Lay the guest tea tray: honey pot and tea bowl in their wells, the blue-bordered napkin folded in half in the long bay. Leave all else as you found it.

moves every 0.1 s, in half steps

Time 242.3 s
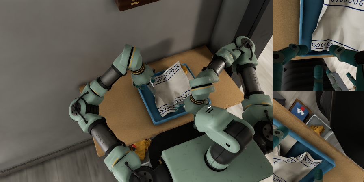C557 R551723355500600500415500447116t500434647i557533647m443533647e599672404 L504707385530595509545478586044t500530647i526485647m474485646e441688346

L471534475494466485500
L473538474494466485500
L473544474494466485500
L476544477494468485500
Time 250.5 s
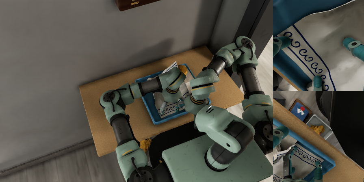C557 R551723355500600500415500447116t500434647i557533647m443533647e599672404 L531746384499600505465495594103t500557647i554469646m450469646e466699359

Li509496499
Li508496500
Li507497500m493501500
Li506497500
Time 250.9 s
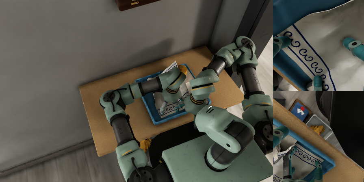C557 R551723355500600500415500447116t500434647i557533647m443533647e599672404 L531746384499600505465495594103t500557647i554469647m450470647e466699359

L499506496i505497499m493501499
Li505498499m493501499
Li504498499m494502499
Li504498500
Li503499500
hold
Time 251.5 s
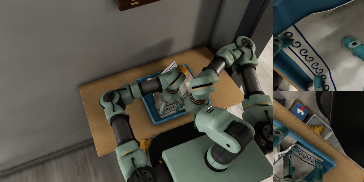C557 R551723355500600500415500447116t500434647i557533647m443533647e599673404 L531746384499600505465495594102t500557647i553469646m449470646e466699359

Li502499500m495502500
Li501500500
hold
Li500500501
hold
Li499501501m496502501
Lm497502501
Li498501501
hold
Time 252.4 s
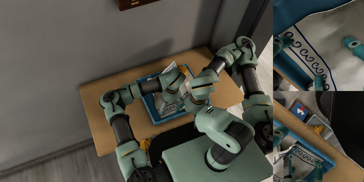C557 R551723355500600500415500447116t500434647i557533647m443533647e600673404 L531746384499600505465495594102t500557647i552470646m449471647e466699359

hold
Li497502501m498502500
hold
Li496502501
hold
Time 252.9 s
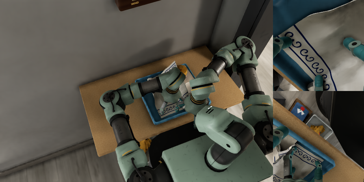C557 R551723355500600500415500447116t500434647i557533647m443533647e600673404 L531746384499600504465496594101t500557647i552470647m449471647e466699359

Li495502501m499502500
Lm499501499
Li495503501
Li494503500m500501499
hold
Li493503501
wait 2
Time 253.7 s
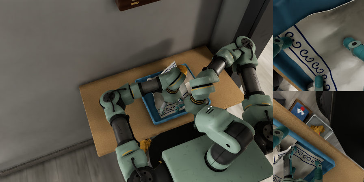C557 R551723355500600500415500447116t500434647i557533647m443533647e600673404 L530747384499600504465496594101t500557647i552470646m449472646e466699359

Li492504501m501500501
hold
hold
Li492504501
Li491504501
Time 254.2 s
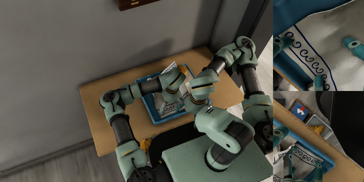C557 R551723355500600500415500447116t500434647i557533647m443533647e600673404 L530746384499600504465495594101t500557647i552470646m449472646e466699359

Lm502500501
Li491505501
Li490505501
Lm502500500
hold
Li490505501
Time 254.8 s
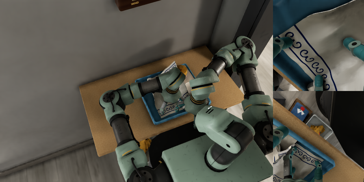C557 R551723355500600500415500447116t500434647i557533647m443533647e600673404 L530746384499600504465496593100t500557647i551471647m449472647e466699359

L502502499t500501500i495502501m501499500
L499492498t500496500i493504500m506502500
L496480495t500492500i488507500m511506500
L492462495t500487499i482510499m517509499
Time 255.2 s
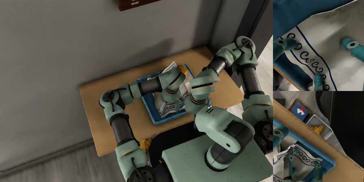C557 R551723355500600500415500447116t500434647i557533647m443533647e600673404 L530745384499600505465495594086t500552647i544475647m456475647e466698359

L489448494i488507499m512507499
L485444500502506499500t500503500i502499500m498499500
L483448507504512499500t500501500i504497500m496498500
L478454515505522496500
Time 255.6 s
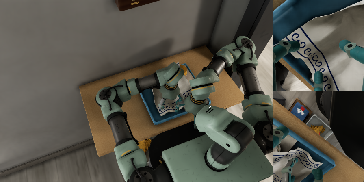C557 R551723355500600500415500447116t500434647i557533647m443533647e599672404 L528737384500600506468494595079t500549646i540477646m460477646e464693359

L473456524506530493500t500495500i499500500m501500500
L470460527505538492500t500497500i494504500m506503500
L467464530508544493500t500496500i497502500m503502500
L467470530508546493500t500497500i496503500m504503500
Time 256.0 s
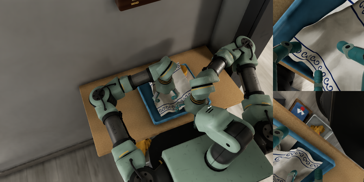C557 R551723355500600500415500447116t500434647i557533647m443533647e599672404 L523731389506599509489492599070t500545646i537479646m463479646e458688357

L467474532508548493500t500491499i492505498m508505498
L469480531507546495500t500499500i499501500m502501500
L471488531505544496500t500495499i494504499m507504499
L474494527504542499500t500500501i501500501m499500501
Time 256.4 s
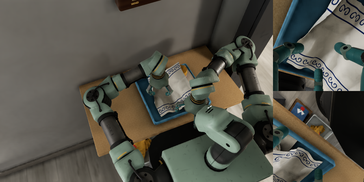C557 R551723355500600500415500447116t500434647i557533647m443533647e599672404 L518728395511599510514488598059t500540646i532482646m468482646e453685354

L475498529504540500500t500497501i500500501m500500501
L479498530505540502500t500497500i497502500m503502500
L480498531505538502500t500497500i499500500m501500500
L484500530506538504500t500497499i495502499m505502499
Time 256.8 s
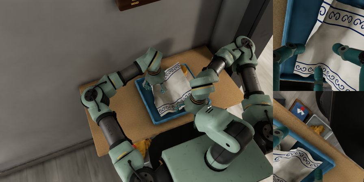C557 R551723355500600500415500447116t500434647i557533647m443533647e599672404 L515728399513599510534487593055t500537646i531483646m470483646e452683354

L484500530506538504500t500493499i491505498m509505498
L486502531506538504500t500498500i498501500m502501500
L488502530504538505500t500494499i494504499m506504499
L491502527504532505500t500502501i504498502m496498502
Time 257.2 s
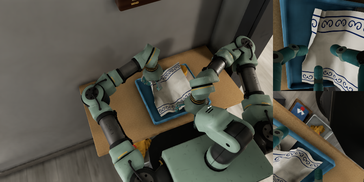C557 R551723355500600500415500447116t500434647i557533647m443533647e599672404 L513729406513599509555485582043t500531646i525486645m475486645e453681354

L495502519504524505500m496498501
L495502510503514503500t500503501
hold
L499498498
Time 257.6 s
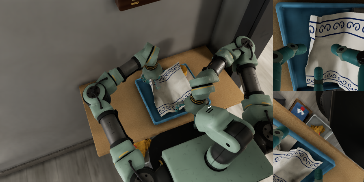C557 R551723355500600500415500447116t500434647i557533647m443533647e599672404 L512730408512599510563485577051t500534647i529483647m471483646e454680355

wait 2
R493498498t500504500i497498500m504498500 L498498501497506503500t500501500i501499500m499499500
R485500500t500505500i496497500 L496498506495512508500t500503500i503498500m497498500
R473502502503502501500i498498500m502498500 L494498511489522517500
R465504505t500510500i492495500m508495500 L493498516485528523500t500503500i503498500m497498500
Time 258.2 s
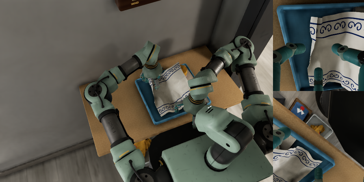C557 R549723355500600500415500447109t500438647i554531647m446532647e598672404 L511730409508599507567489573056t500536647i531482647m469482647e456677356

R461506509505502502500i490494500m510494500 L492498518484532525500t500503500i503498500m498499500
R461508509t500508500i490494500m510494500 L492496518484532525500t500504500i503498500m497498500
R462510513505502502500t500505500i490494500m510494500 L491496516486530525500
R463512515t500505500i490494500m510494500 L491498516486528525500t500503500i503498500m497498500
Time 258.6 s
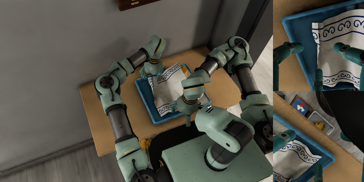C557 R543725357499600502414501448086t500447647i544525647m456525647e593672403 L509730412494600497579506560063t500540647i534480647m466480647e467670360

R464512518505502502500t500505500i490494500m510494500 L492500514487526522500t500502500
R466512522505502502500t500506500i489494500m511494500 L495500515488524520500t500503500i503499500m497499500
R468514523505502502500t500511500i489494500m511494500 L494500513488522518500t500502500
R470516527505500502500t500512500i489494500m511494500 L494500511489520517500t500502500i502499500m498499500
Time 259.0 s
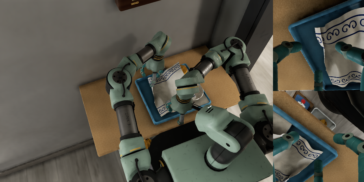C557 R537727361498600505414501449063t500455647i532518647m468518647e590673403 L508730414482598491586520548069t500543647i537479647m463479647e477667363

R470518529505500502500t500512500i489494500m511494500 L494500507491518516500
R471518535506500504500t500512500i489494500m511494500 L495500504492518514500t500502500i502499500m498499500
R470522539508500503500t500512500i489494500m511494500 L495500504494514511500
R473526545508500503500t500505500i495497500m505497500 L495500504495512508500
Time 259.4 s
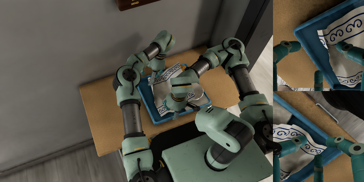C557 R533730366497600507414501449037t500468647i521512647m479512647e590674403 L507730416474596489588528539072t500544647i538478647m462478646e484666364

R476532548508500503500t500506500i495497500m505497500 L497502503497508508500
R478534547508500503500t500505500i495497500m505497500 L498504501498508505500
R482536541 L497508499
R485538532505500502500t500506500i495497500m505497500 L499516498499502503500
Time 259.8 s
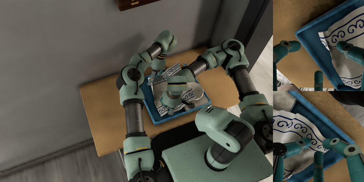C557 R529736375495599512414502449020t500477647i514508647m486508647e591677404 L506731417469594488588533533073t500545647i539478647m461478646e487666364

R489544521t500506500i495497500m505497500 L499534496
R492546514t500506500i495497500m505497500 L500552496
R496542506t500506499i494497499m506497499 L500558496
R496534501t500506500i494497499m506497499 L500550496
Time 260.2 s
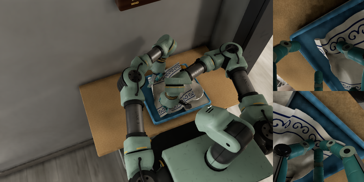C557 R527743378495599513414502449009t500483647i509505647m491505647e591682404 L506737417469594488588534533073t500545647i539478647m461478646e488671365

R499520498t500505500i495497500m505497500 L499530498
Rt500505500i495497499m505497499 L499514496
Rt500505500i494497499m506497499
Rt500505500i498499499m507497499
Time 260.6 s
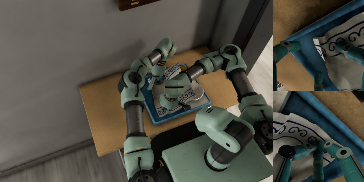C557 R527746378495599513414502449000t500489647i506503648m493503648e591684404 L506743417468594488588534533073t500545647i539478647m461478646e488674365

Rt500505500 L499498498
Rt500507499
Rt500507499
Rt500508499
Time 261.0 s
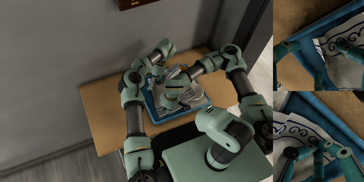C557 R527746379494599513414502449000t500492648i507504648m495503650e591684404 L506743417469594488588534533073t500545647i539478647m461478646e488674365

R499502498t500507496i492496496m510494494
R499504498t500512493i485491491m516490489
R499506496t500517490i479488487m522487484
Rt500517490i480488486m522487484
hold
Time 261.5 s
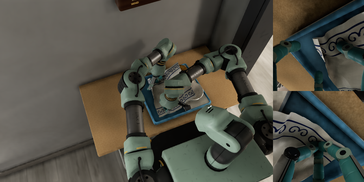C557 R527746379494599513414502450000t500494648i505503648m495503649e591684404 L506743417469594488588534533073t500545647i539478647m461478646e488674365

L495496498
L490496497
L484498498
L479498495
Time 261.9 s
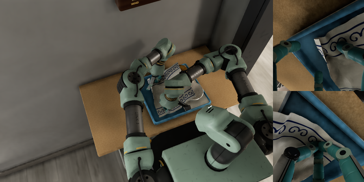C557 R527746379494599513414502450000t500494648i505503648m495503649e591684404 L505743417469594488588534533073t500545647i539478647m461478646e487674365

L476498494
L476496494
L478496494
L480498493
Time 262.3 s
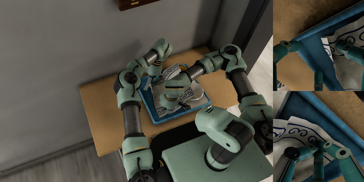C557 R527746379494599513414502450000t500494648i505503648m495503649e591684404 L502742417469594488588534533073t500545647i539478647m461478646e484673365

L480498493
L477498492
L479496491
L479498491
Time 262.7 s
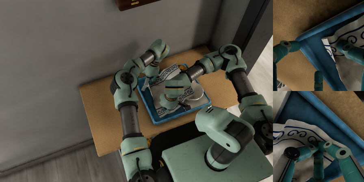C557 R527746379494599513414502450000t500494648i505503648m495503649e591684404 L498742416469594488588534533073t500545647i539478647m461478646e480673364

L479498491
L479498491e481508497
L479496491
L481496490t500499500
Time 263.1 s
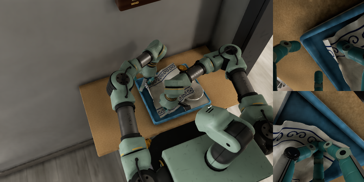C557 R527746379494599513414502450000t500494648i505503648m495503649e591684404 L495742415469594488588534533074t500545647i539478647m461478646e477673363

L486498491
L490498491
hold
hold
